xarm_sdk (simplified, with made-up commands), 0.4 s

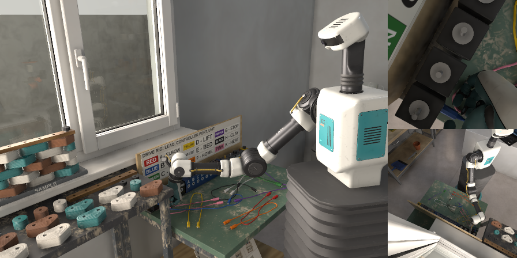R 638 -354 36, 73 30 -62, -47 -43 -77, 11, tips 18 28 106, 18 66 108, 6 43 73, -10 41 63, -21 39 58. Base. Camera 634 899 783, -12 -94 -30, -99 14 -4
arm.set_servo_cartesian([637.7, -353.6, 36.3, -128.9, -9.9, -59.6])
arm.set_gripper_position(101)
arm.move_thumb(17.8, 28.1, 105.8)
arm.move_index(17.6, 65.8, 107.5)
arm.move_middle(6.4, 43.3, 73.5)
arm.move_ring(-9.9, 41.1, 63.0)
arm.move_little(-21.2, 38.5, 57.9)
base.move(0.0, 0.0, 0.0)

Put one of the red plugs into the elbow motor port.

arm.set_servo_cartesian([609.2, -359.2, 51.6, -129.3, -18.9, -53.3])
arm.set_gripper_position(102)
arm.move_thumb(17.7, 28.0, 105.8)
arm.move_index(17.7, 66.1, 107.4)
arm.move_middle(6.4, 43.3, 73.8)
arm.move_ring(-9.9, 41.1, 65.0)
arm.move_little(-20.8, 39.4, 59.7)
base.move(0.0, -0.1, 0.0)
